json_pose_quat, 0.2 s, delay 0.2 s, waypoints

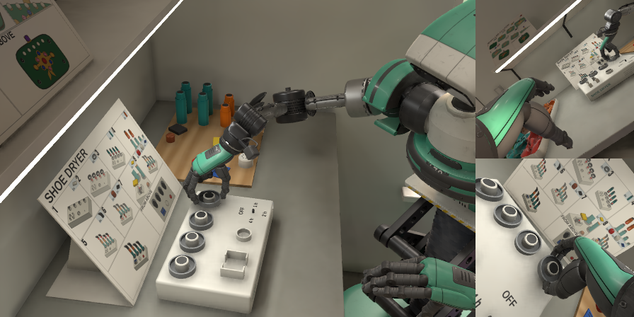R 615 -283 76, 0 0 -100, 94 -35 0, 51, tips 15 13 124, 24 80 125, 6 80 125, -10 42 56, -22 42 51. L 553 246 192, 41 -46 -79, -53 59 -62, 96, tips 15 12 123, 21 -106 124, 4 -106 125, -13 -107 122, -28 -104 102. Base. Camera 1053 578 806, -43 -72 -54, -86 51 1
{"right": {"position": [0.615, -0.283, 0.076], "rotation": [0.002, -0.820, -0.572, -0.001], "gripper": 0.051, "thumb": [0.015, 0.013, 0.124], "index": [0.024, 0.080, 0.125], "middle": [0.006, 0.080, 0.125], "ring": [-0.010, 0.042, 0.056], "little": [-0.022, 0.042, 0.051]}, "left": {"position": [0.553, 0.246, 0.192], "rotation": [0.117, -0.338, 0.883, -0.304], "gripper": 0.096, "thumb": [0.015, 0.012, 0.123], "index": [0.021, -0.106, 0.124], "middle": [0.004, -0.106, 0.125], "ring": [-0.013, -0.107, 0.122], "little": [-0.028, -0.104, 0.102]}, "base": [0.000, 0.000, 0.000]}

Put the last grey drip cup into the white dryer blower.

{"right": {"position": [0.615, -0.283, 0.071], "gripper": 0.036, "thumb": [0.016, 0.031, 0.122], "index": [0.023, 0.070, 0.124], "middle": [0.006, 0.072, 0.124], "little": [-0.021, 0.041, 0.051]}, "left": {"position": [0.553, 0.245, 0.193]}}
